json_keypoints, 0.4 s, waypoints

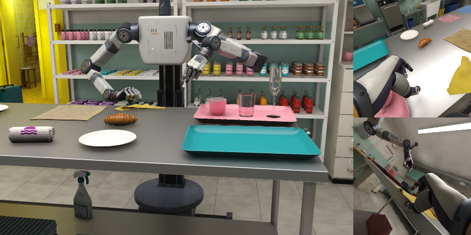R 338 -93 916, 56 66 -50, 19 48 85, 24, tips 15 20 125, 15 74 126, 6 43 74, -9 41 66, -21 39 59. L 471 176 1051, -7 -42 -90, -98 18 0, 32, tips 15 -15 124, 15 -79 125, 6 -43 75, -10 -40 66, -21 -39 59. Base. Camera 2134 417 1288, -96 -16 -24, -17 99 -1
{"right": {"points": [270.8, -172.8, 975.4, 333.8, -103.9, 896.8, 342.2, -82.8, 934.2], "thumb": [15.2, 19.6, 124.6], "index": [15.1, 73.7, 126.0], "middle": [5.7, 42.9, 74.0], "ring": [-9.4, 40.7, 66.3], "little": [-20.9, 38.8, 59.4]}, "left": {"points": [479.4, 226.6, 1160.0, 445.4, 180.8, 1051.3, 496.4, 171.6, 1051.5], "thumb": [14.8, -14.5, 124.0], "index": [15.2, -79.5, 125.1], "middle": [5.7, -43.2, 74.5], "ring": [-9.8, -40.5, 65.8], "little": [-21.3, -39.3, 59.3]}, "base": [0.0, 0.0, 0.000]}

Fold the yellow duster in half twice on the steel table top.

{"right": {"points": [271.6, -176.3, 985.2, 334.9, -104.6, 911.0, 342.3, -89.9, 938.3], "thumb": [15.3, 26.8, 124.6], "index": [15.2, 61.9, 126.1], "middle": [6.2, 43.0, 73.7], "ring": [-9.5, 40.7, 65.5], "little": [-21.5, 38.8, 58.5]}, "left": {"points": [480.0, 225.9, 1160.3, 445.5, 180.9, 1051.4, 496.2, 171.3, 1051.6], "thumb": [14.9, -14.4, 124.0], "index": [14.4, -79.4, 125.0], "middle": [5.7, -43.2, 74.6], "ring": [-9.8, -40.5, 65.9], "little": [-21.0, -39.3, 59.4]}, "base": [0.0, -0.2, 0.000]}
